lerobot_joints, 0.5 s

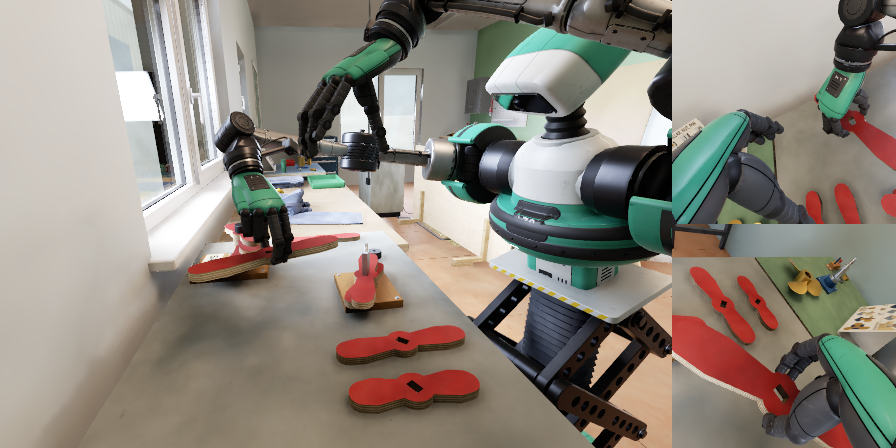R joints 109 26 -85 50 125 -89 -73, 621 -113 154, 1 0 -100, -19 98 0, 45, tips 15 15 125, 24 74 125, 6 75 125, -10 42 56, -22 41 51. L joints 132 20 -80 88 -98 97 -113, 524 -10 332, 0 0 -100, -100 0 0, 96, tips 15 12 123, 21 -106 124, 4 -106 125, -13 -107 122, -28 -104 102. Torso joints 170. Base. Camera 722 424 362, -36 -89 -29, -92 39 -2
{"right_j1.pos": 109.2, "right_j2.pos": 25.7, "right_j3.pos": -84.8, "right_j4.pos": 50.2, "right_j5.pos": 124.8, "right_j6.pos": -89.4, "right_j7.pos": -73.2, "right_grip.pos": 47, "right_thumb_x.pos": 15.2, "right_thumb_y.pos": 14.7, "right_thumb_z.pos": 124.6, "right_index_x.pos": 23.6, "right_index_y.pos": 74.0, "right_index_z.pos": 125.2, "right_middle_x.pos": 5.6, "right_middle_y.pos": 74.8, "right_middle_z.pos": 125.4, "right_ring_x.pos": -9.9, "right_ring_y.pos": 41.6, "right_ring_z.pos": 56.4, "right_little_x.pos": -21.9, "right_little_y.pos": 41.0, "right_little_z.pos": 51.1, "left_j1.pos": 132.1, "left_j2.pos": 19.9, "left_j3.pos": -79.6, "left_j4.pos": 87.9, "left_j5.pos": -97.5, "left_j6.pos": 97.4, "left_j7.pos": -113.2, "left_grip.pos": 100, "left_thumb_x.pos": 15.1, "left_thumb_y.pos": 12.0, "left_thumb_z.pos": 123.1, "left_index_x.pos": 21.1, "left_index_y.pos": -105.7, "left_index_z.pos": 124.2, "left_middle_x.pos": 4.0, "left_middle_y.pos": -106.2, "left_middle_z.pos": 125.3, "left_ring_x.pos": -12.5, "left_ring_y.pos": -106.9, "left_ring_z.pos": 121.5, "left_little_x.pos": -28.1, "left_little_y.pos": -104.4, "left_little_z.pos": 102.2, "t1.pos": 169.6, "forward.pos": 0.0, "left.pos": 0.0, "turn_left.pos": 0.0}

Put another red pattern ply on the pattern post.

{"right_j1.pos": 109.0, "right_j2.pos": 39.0, "right_j3.pos": -83.1, "right_j4.pos": 79.5, "right_j5.pos": 130.8, "right_j6.pos": -99.5, "right_j7.pos": -82.7, "right_grip.pos": 31, "right_thumb_x.pos": 16.1, "right_thumb_y.pos": 35.1, "right_thumb_z.pos": 120.7, "right_index_x.pos": 22.6, "right_index_y.pos": 64.2, "right_index_z.pos": 123.4, "right_middle_x.pos": 5.5, "right_middle_y.pos": 63.1, "right_middle_z.pos": 122.3, "right_ring_x.pos": -9.9, "right_ring_y.pos": 43.6, "right_ring_z.pos": 55.4, "right_little_x.pos": -21.9, "right_little_y.pos": 42.0, "right_little_z.pos": 51.1, "left_j1.pos": 132.0, "left_j2.pos": 20.0, "left_j3.pos": -79.7, "left_j4.pos": 88.0, "left_j5.pos": -97.6, "left_j6.pos": 97.3, "left_j7.pos": -113.1, "left_grip.pos": 100, "left_thumb_x.pos": 15.1, "left_thumb_y.pos": 12.0, "left_thumb_z.pos": 123.1, "left_index_x.pos": 21.1, "left_index_y.pos": -105.7, "left_index_z.pos": 124.2, "left_middle_x.pos": 4.0, "left_middle_y.pos": -106.2, "left_middle_z.pos": 125.3, "left_ring_x.pos": -12.5, "left_ring_y.pos": -106.9, "left_ring_z.pos": 121.5, "left_little_x.pos": -28.1, "left_little_y.pos": -104.4, "left_little_z.pos": 102.2, "t1.pos": 170.2, "forward.pos": 0.0, "left.pos": 0.0, "turn_left.pos": 0.0}
